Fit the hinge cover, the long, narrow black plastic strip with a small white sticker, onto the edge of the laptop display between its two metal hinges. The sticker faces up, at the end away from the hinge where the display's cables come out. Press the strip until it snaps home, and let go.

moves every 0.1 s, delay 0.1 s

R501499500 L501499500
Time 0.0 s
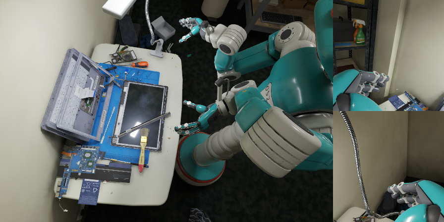C567 R525616362417556505506500600063t510492581i514569582m503570583r492570580l481569568e574644350 L522615291417548528532500595063t510508581i514431582m503430583r492430580l481431568e549566264

R500504497501498499500 L500499498
R499510492501496498500 L498500495
R496520486502492496500 L496500490
R492531480504487494500 L493499486
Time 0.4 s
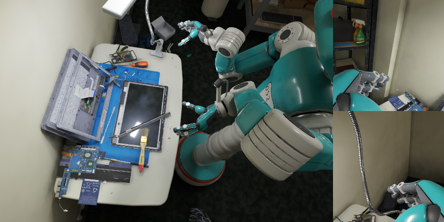C567 R523620359419559501500498600063t510492581i514569582m503570583r492570580l481569568e577646349 L521615289417548528532500595063t510508581i514431582m503430583r492430580l481431568e549566261

R491537475505484493500 L491499485
R491539474504484493500e519506510 L491500485
R490539474504484493500e513502515 L491500485
R490539475504484493500e509501509 L491500485
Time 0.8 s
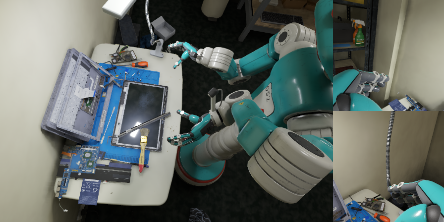C567 R519635349426566489480493598063t510492581i514569582m503570583r492570580l481569568e585649350 L517615284417548528532500595063t510508581i514431582m503430583r492430580l481431568e550565256

R490539475504484492500 L493499486
R490539475505484492500 L495499489
R490538475505484493500 L497499494
R490538475504484493500
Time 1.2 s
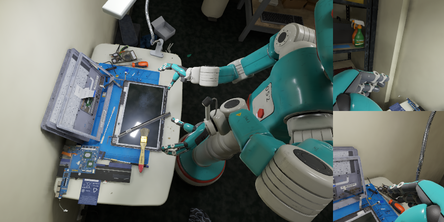C567 R514654337439576477454490588063t510492581i514569582m503570583r492570580l481569568e588649352 L513615278417548528532500595063t510508581i514431582m503430583r492430580l481431568e553566249

R490538475504483493500e488496503
R490538475504483493500e483494504
R490539476505484492500e482494497
R490538475505484492500
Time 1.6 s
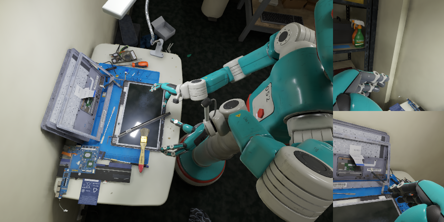C567 R510669327453583469435491576063t510492581i514569582m503570583r492570580l481569568e585648353 L513615278417548528532500595063t510508581i514431582m503430583r492430580l481431568e553566249

R491532478504487494500
R494523484502490496500
R498512491501494497500
R500504498
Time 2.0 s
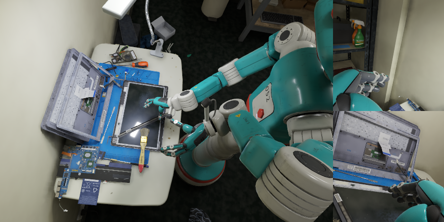C567 R507682319466588466422494563063t510492581i514569582m503570583r492570580l481569568e579646348 L513615278417548528532500595063t510508581i514431582m503430583r492430580l481431568e553566249

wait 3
R501499500
hold
L502499501
hold
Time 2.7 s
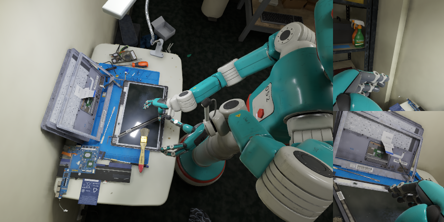C567 R506682318467588466422494562063t510492581i514569582m503570583r492570580l481569568e578646347 L513615278417548528532500595063t510508581i514431582m503430583r492430580l481431568e553566249

hold
hold
Re493496506
R501499500e486491513
Re482487516
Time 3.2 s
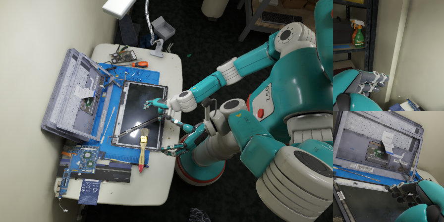C567 R506682318467588466422494562063t510492581i514569582m503570583r492570580l481569568e577646348 L513615278417548528532500595063t510508581i514431582m503430583r492430580l481431568e553566249

Re480484515
Re480483513
Re480482510
Re480480507
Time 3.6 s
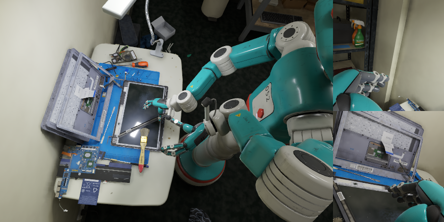C567 R506682318467588466422494562063t510492581i514569582m503570583r492570580l481569568e568638356 L513615278417548528532500595063t510508581i514431582m503430583r492430580l481431568e553566249

R502499500e480479504
Re481479501
Re481479498
Re482478495
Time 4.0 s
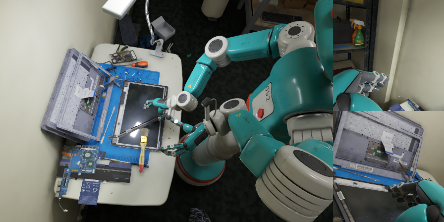C567 R507682318467588466422494562063t510492581i514569582m503570583r492570580l481569568e560629357 L513615278417548528532500595063t510508581i514431582m503430583r492430580l481431568e553566249

Re483478492
Re484478489
Re485479487
Re489484488
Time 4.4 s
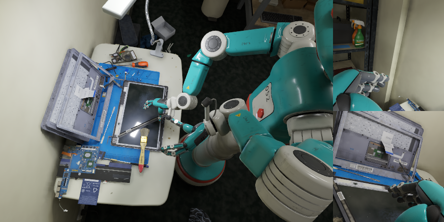C567 R507682318467588466422494562063t510492581i514569582m503570583r492570580l481569568e553620354 L513615278417548528532500595063t510508581i514431582m503430583r492430580l481431568e553566249

R501499501
hold
hold
hold
L502499500
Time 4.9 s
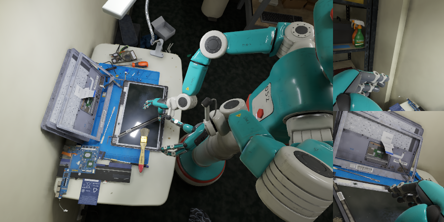C567 R506682318467588466422494562063t510492581i514569582m503570583r492570580l481569568e552618352 L513615278417548528532500595063t510508581i514431582m503430583r492430580l481431568e553566249

Re498501501 Le503503498
Re496502503 Le505506496
R501498501e496504505 L501498501e507508495
Re496504506 Le508508495
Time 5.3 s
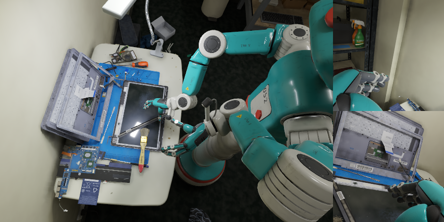C567 R506683318467588466422494562063t510492581i514569582m503570583r492570580l481569568e551618353 L513614278417548528532500595063t510508581i514431582m503430583r492430580l481431568e554567248

Re496505506 Le509510495
Re496506506 L502499500e510512494
Re496507506 Le510514494
Re496507506 Le510515494
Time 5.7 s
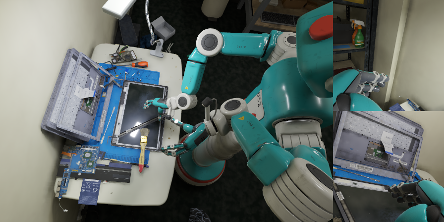C567 R506682318467588466422494562063t510492581i514569582m503570583r492570580l481569568e549621357 L514614278417548528532500595063t510508581i514431582m503430583r492430580l481431568e559572245

Re497507506 Le509516495
Re497507505 Le508516496
Re498507504 Le507515496
Re498507504 L501500501e506514497
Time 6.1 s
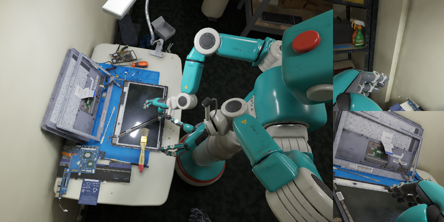C567 R506682318467588466422494562063t510492581i514569582m503570583r492570580l481569568e548623359 L514614278417548528532500595063t510508581i514431582m503430583r492430580l481431568e563577243

R502500500e498506503 Le504512498
Re499505502 Le502510499
R501500500 L502500500
Re499503500 Le500505500
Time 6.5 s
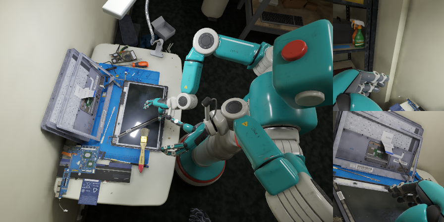C567 R507682318467588466422494562063t510492581i514569582m503570583r492570580l481569568e548625361 L513614278417548528532500595063t510508581i514431582m503430583r492430580l481431568e565582241

hold
hold
hold
hold
hold
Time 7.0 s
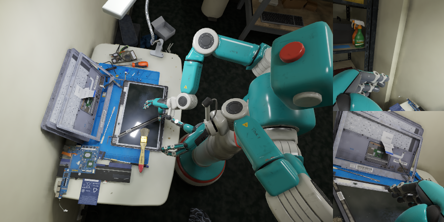C567 R506682318467588466422494562063t510492581i514569582m503570583r492570580l481569568e547626361 L514614278417548528532500595063t510508581i514431582m503430583r492430580l481431568e566583241

Ri499500500m500492500r500497501
Ri498500499m500475494r500482499l501490504
Rt500499499i497500499m501463479r501461485l503469501
Rt500500498i497500498m501470470r502462468l505459485
Rm502485474r501479468l503470469
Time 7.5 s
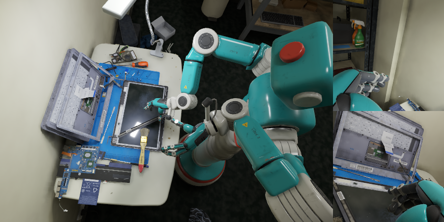C567 R506682318467588466422494562050t510492581i511568582m503537569r493539573l483546571e547626361 L514615278417548528532500595063t510508581i514431582m503430583r492430580l481431568e566583241

Rm501496486r501494480l502488474
Rr500499494l500500486
Rr500500496l500501495
L501499500501500500500
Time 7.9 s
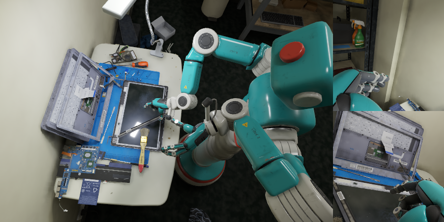C567 R506682318467588466422494562046t510493579i510569580m504529549r493526546l486526541e547626361 L514615278417548528532500595063t510508581i514431582m503430583r492430580l481431568e566583241

Rr500500499 L501498500507499502500
Rr500500499 L501496499519496504500e495511489
L500492496534493506500e494520480
L499488488546488508500e496528473
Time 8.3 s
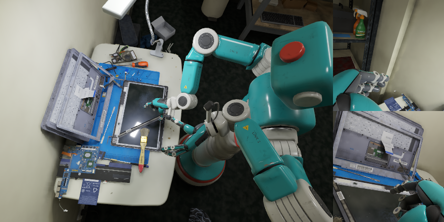C567 R507682318467588466422494562046t510493579i510569580m504529549r493526544l486526539e547626361 L513613278414539533528483594063t510508581i514431582m503430583r492430580l481431568e566585239

L500486478554483509500e500534470
L501486468556478510500e504537470
L503488462552476510500e509535474
L505491462544477508500e511529480
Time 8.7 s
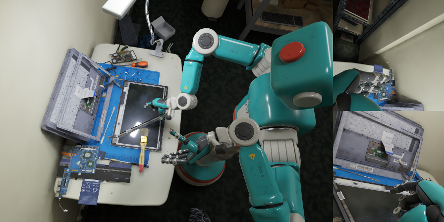C567 R506682318467588466422494562046t510493579i510569580m504529549r493527543l486526539e547626361 L512607267403503524513421561063t510508581i514431582m503430583r492430580l481431568e566598226

L505494469533482506500e510522486
L504497482519489504500
L503499494
hold
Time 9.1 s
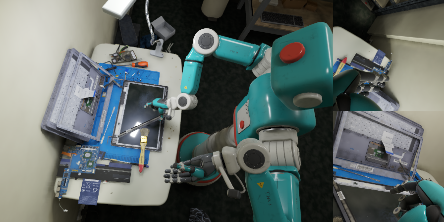C567 R507682318467588466422494562046t510493579i510569580m504529549r493527543l486526539e547626361 L514605255401490500510404526063t510508581i514431582m503430583r492430580l481431568e571608219

hold
L501499501500500500500
hold
L501501501
R501499501 L502503501e496505501
Re500502501 L502504501e495509501
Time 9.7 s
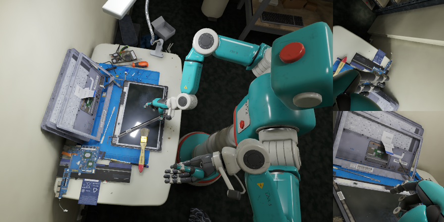C567 R506682318467588466422494562046t510493579i510569580m504529549r493527543l486526539e547626361 L514605255401490500510404526063t510508581i514431582m503430583r492430580l481431568e570609219

Re499503501 L501506501e495510501
Re499504502 L501508501e495512501
R502498501e499504502 L501510501e495514501
Re499505502 L501511501e495515501
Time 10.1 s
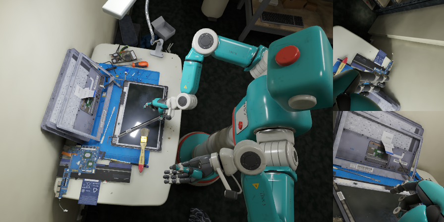C567 R506682318467588466422494562046t510493579i510569580m504529549r493527543l486526539e547627362 L513608255400490500510404526063t510508581i514431582m503430583r492430580l481431568e569613219

Re499506502 L501513502e495516501
Re499506502 L502515502e495518501
Re500507503 L502516501e495520501
Re500508503 L501517501e495521501
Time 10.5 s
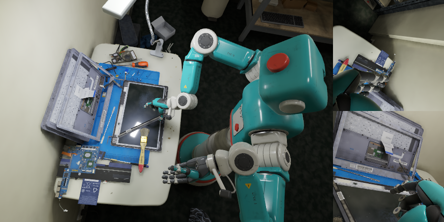C567 R507682318467588466422494562046t510493579i510569580m504529549r493527543l486526539e547629363 L513616255400490500510404526063t510508581i514431582m503430583r492430580l481431568e567622220

Re500509503 L501518501e494522501
Re500508503 L501520501e495523500
Re500508503 L502521501e496523500
Re500510503 L502522501e496523501
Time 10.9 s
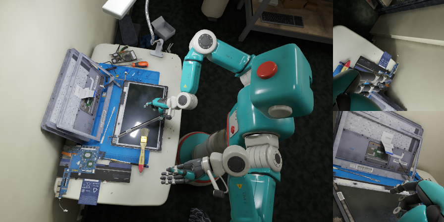C567 R507682318467588466422494562046t510493579i510569580m504529549r493527543l486526539e547632365 L513623255401490500510404526063t510508581i514431582m503430583r492430580l481431568e566629219

Re501510503 L501522501e495524500
Re501509502 L501521501e495523500
Re501509502 L501519501e496522501
Re501511502 L502519501e495523501
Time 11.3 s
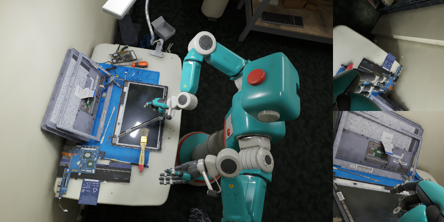C567 R507682318467588466422494562046t510493579i510569580m504529549r493527543l486526539e548636366 L513634255401490500510404526063t510508581i514431582m503430583r492430580l481431568e565641219

Re501512502 L502521501e494525501
Re501511502 L501520501e495523501
Re501511502 L501519500e495522501
Re501511501 L502518500e495521501
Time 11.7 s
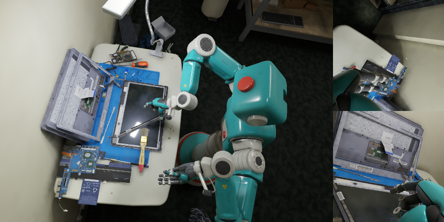C567 R507682318467588466422494562046t510493579i510569580m504529549r493527543l486526539e549640367 L513642255401490500510404526063t510508581i514431582m503430583r492430580l481431568e563649219

Re501511501 L501518501e495521501
Re501512501 L501518501e494521501
Re501512501 L501518501e494521501
Re501512500 L502518501e495521501
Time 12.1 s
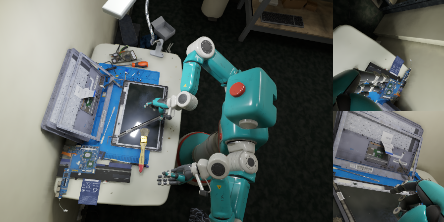C567 R507682318467588466422494562046t510493579i510569580m504529549r493527543l486526539e550645368 L513651255401490500510404526063t510508581i514431582m503430583r492430580l481431568e562660219

R501500501e501513500 L502517501e493521502
Re501514500 L502515501e492521502
Re500513500 L501514501e492520502
Re500511499 L501512501e494517502
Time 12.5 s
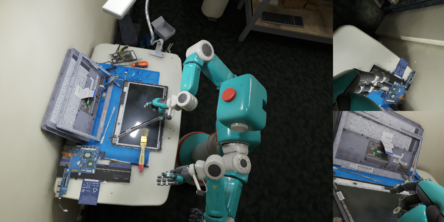C567 R507682318467588466422494562046t510493579i510569580m504529549r493527543l486526539e550649368 L513657255401490500510404526063t510508581i514431582m503430583r492430580l481431568e560667220

R501500500e500509499 L502510501e495514501
Re499508499 L502509500e496512501
L501507500e496510501
L501505501e495509501
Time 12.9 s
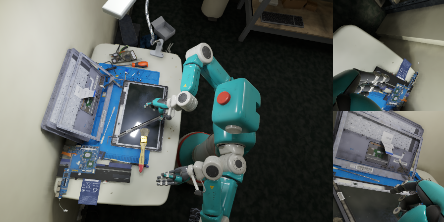C567 R507682318467588466422494562046t510493579i510569580m504529549r493527543l486526539e551653368 L514662255401490500510404526063t510508581i514431582m503430583r492430580l481431568e558674220

R501501501 L502504501
hold
hold
R501500501
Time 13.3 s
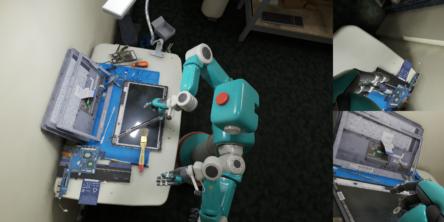C567 R507682318467588466422494562046t510493579i510569580m504529549r493527543l486526539e551653368 L514663255401490500510404526063t510508581i514431582m503430583r492430580l481431568e558675220

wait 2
R501504501501503498500t500503499i500495497 L501499501
R500509501503506496500t500511494i500489493
R498515501504510493500t500511493i500489493
R497519501505513491500t500510494i500490495
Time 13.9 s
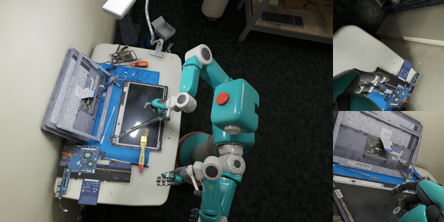C567 R506684318468590470424495565038t510497578i510562577m504529549r493527543l486526539e550653367 L514663255401490500510404526063t510508581i514431582m503430583r492430580l481431568e558675220

R497521501506514490500t500507498i500498499
R498521501507514490500t500509498i501491498m500500499l500500499
R497521502506514490500t500504500i500497500m499500500l501500500
R497520502506514490500t500509498i501490497m500500499l500500499
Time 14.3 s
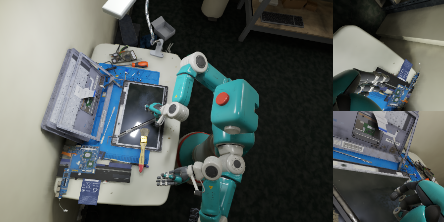C567 R505694319478596485440499580019t510510572i510551572m504529549r493527543l486526539e544656357 L514663255401490500510404526063t510508581i514431582m503430583r492430580l481431568e558675220

R498517502505512491500t500499500i500501501m500500501l500500501
R499512501503508494500t501506498i501493498m500500499l500500499
R500506501502504497500t500496501i499505502m500500501l500500501
Ri499504501
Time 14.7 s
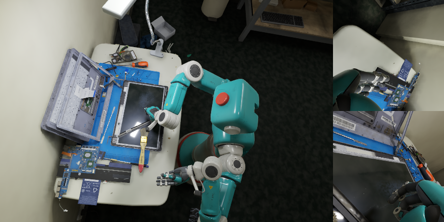C567 R503701319487599493453500588012t510515571i511546571m504529549r493527543l486526539e541659352 L514663255401490500510404526063t510508581i514431582m503430583r492430580l481431568e557675220

hold
Rt500498500i500502500
hold
Rm500500499
hold
R502499502
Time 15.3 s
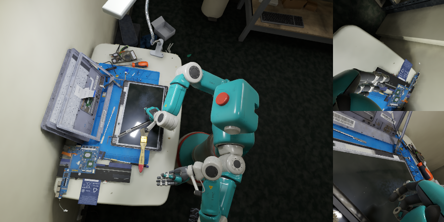C567 R504701319488599494453500588020t510510572i510552573m504529549r493527543l486526540e541659351 L514663255401490500510404526063t510508581i514431582m503430583r492430580l481431568e557675220

hold
hold
hold
R501507498502501496500
R500514495504501493500
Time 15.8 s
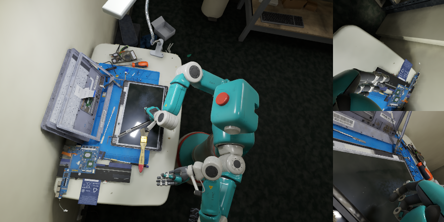C567 R504701320488599494453500588020t510510572i510552573m504529549r493527543l486526540e541659352 L514663255401490500510404526063t510508581i514431582m503430583r492430580l481431568e557675220

R500516495504500492500
R501514496503500493500
R501511498502500496500
R501508500
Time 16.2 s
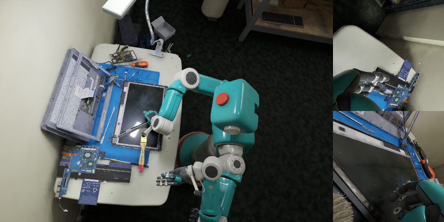C567 R504708318499600500454500589020t510510572i510552573m504529549r493527543l486526540e539664346 L514663255401490500510404526063t510508581i514431582m503430583r492430580l481431568e557675220

R502507501
R502506501
R501504501
hold
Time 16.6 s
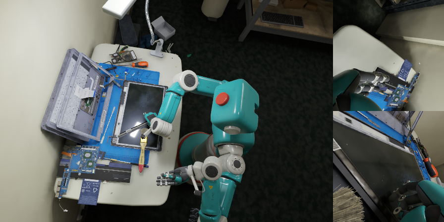C567 R504710317500600500454500589020t510510572i510552573m504529549r493527543l486526540e538665346 L514663255401490500510404526063t510508581i514431582m503430583r492430580l481431568e557675220

hold
hold
hold
R501500501
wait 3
R502501500
hold
R501501501
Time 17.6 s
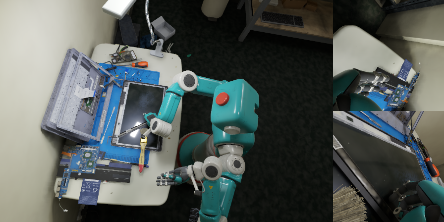C567 R504711317500600500454500589020t510510572i510552573m504529549r493527543l486526540e538666346 L514663255401490500510404526063t510508581i514431582m503430583r492430580l481431568e557675220

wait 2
Rt501506500i500494500
Rt501508500
Rt501505499m500500499r500500499l500500499
Rt500504499i500497499m500500498r500500498l501500498
